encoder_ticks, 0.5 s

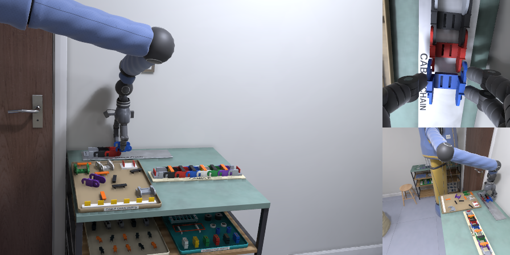R joints 76 36 -100 90 -66 -13 90, 797 -194 68, 7 6 -100, 62 78 10, 52, tips 0 -38 176, 15 37 178, -15 37 178. Torso joints 905. Base. Camera -619 -1371 717, 83 48 -29, 52 -85 10
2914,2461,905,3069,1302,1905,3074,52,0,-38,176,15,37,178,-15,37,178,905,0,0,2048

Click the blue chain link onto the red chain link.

2913,2421,892,3021,1261,1916,3080,37,0,-26,174,15,27,176,-15,28,176,905,0,0,2047
